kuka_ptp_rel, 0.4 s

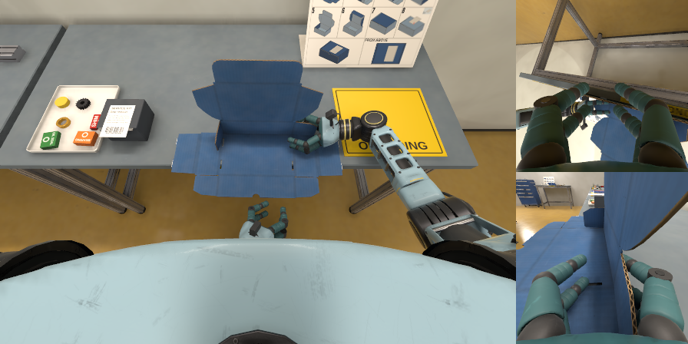R joints 20 26 -24 65 108 -74 -10, 488 -110 850, 8 95 -30, 100 -7 3, 40, tips 19 -28 131, 19 28 131, -19 28 131, -19 -28 131. L joints -8 32 -79 118 -57 -52 -4, 250 -42 822, 73 -46 -50, 40 89 -23, 34, tips 19 25 131, 19 -25 131, -19 -25 131, -19 25 131. Torso joints 741. Base. Head 0 66. Camera 108 -1 1418, 41 0 -91, 0 -100 0

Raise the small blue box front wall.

R: PTP_REL {A1 -0.05, A2 0.03, A3 0.02, A4 0.07, A5 0.01, A6 0.01, A7 0.00}
R: GRIP(24.9)
L: PTP_REL {A1 4.66, A2 -3.12, A3 1.57, A4 -9.04, A5 -2.07, A6 4.84, A7 -1.13}
L: GRIP(14.8)
L: SET_thumb({thumb_x 0.0, thumb_y -8.2, thumb_z -2.4})
L: SET_index({index_x 0.0, index_y 12.9, index_z -4.4})
L: SET_middle({middle_x 0.0, middle_y 12.5, middle_z -3.4})
L: SET_ring({ring_x 0.0, ring_y -12.5, ring_z -3.4})
